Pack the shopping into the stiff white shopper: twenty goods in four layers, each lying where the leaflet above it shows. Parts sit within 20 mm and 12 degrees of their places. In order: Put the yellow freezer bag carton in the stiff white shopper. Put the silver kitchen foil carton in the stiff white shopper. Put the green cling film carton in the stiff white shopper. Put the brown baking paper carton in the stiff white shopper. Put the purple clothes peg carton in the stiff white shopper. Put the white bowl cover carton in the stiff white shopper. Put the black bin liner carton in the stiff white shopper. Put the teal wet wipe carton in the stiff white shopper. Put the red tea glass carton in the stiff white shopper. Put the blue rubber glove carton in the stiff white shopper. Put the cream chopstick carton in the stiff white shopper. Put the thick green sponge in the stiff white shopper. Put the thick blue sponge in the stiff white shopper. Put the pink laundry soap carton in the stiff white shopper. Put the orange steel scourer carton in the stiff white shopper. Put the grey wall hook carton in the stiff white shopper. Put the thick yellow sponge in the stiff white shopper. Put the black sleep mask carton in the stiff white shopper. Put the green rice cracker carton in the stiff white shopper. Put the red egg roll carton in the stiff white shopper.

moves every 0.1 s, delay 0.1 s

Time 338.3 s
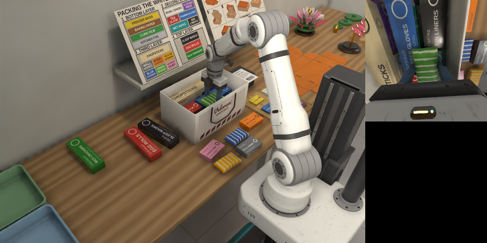C541 R535713537500600500567500426057e562599468

R501509500
R500505501
hold
hold
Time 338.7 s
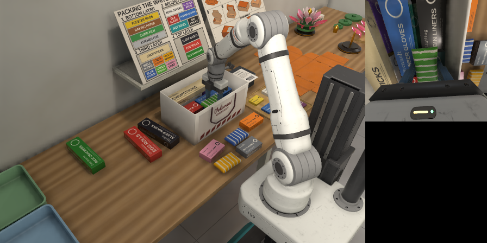C541 R536716537500600500567500426057e562599469

R500503500500500500514
R500503500500500500508
hold
hold
R499494500
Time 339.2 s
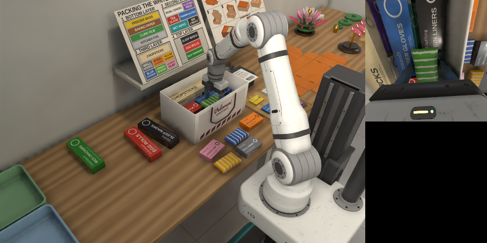C541 R536717537500600500567500426067e562600470

R499485500
R499472501
R497460503
R498451502
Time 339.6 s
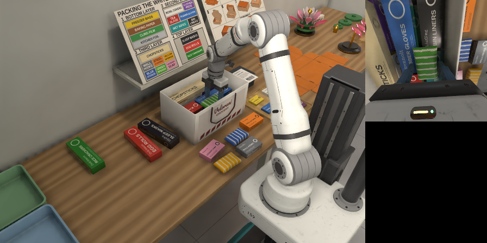C541 R536711537500600500567500426065e563598467

R502449498
R511457487500500500504
R521471474
R530487464
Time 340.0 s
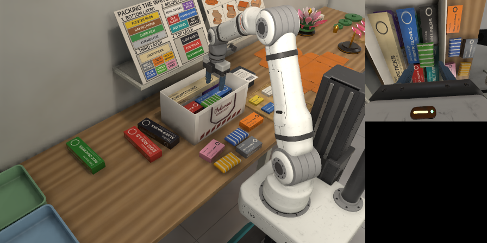C541 R537692536500600500567500426065e567591458

R535500458
R535514458499499500497
R533526461
R528536467
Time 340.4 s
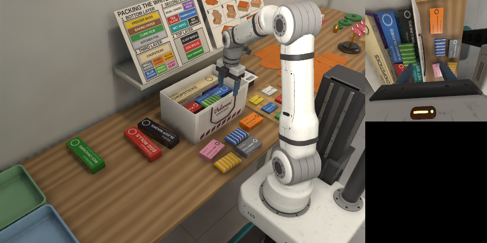C541 R550691520499600500568501426069e574584445

R522545474
R515551481500499499500
R509555488
R505549493
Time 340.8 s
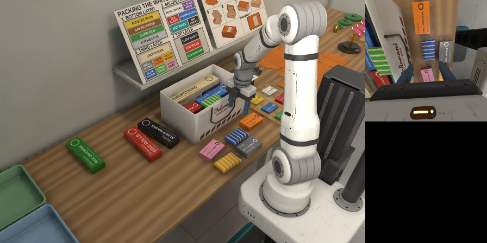C541 R559708509500600500568500427066e576584446

R503537497
R501522499
R500510500
R500504500
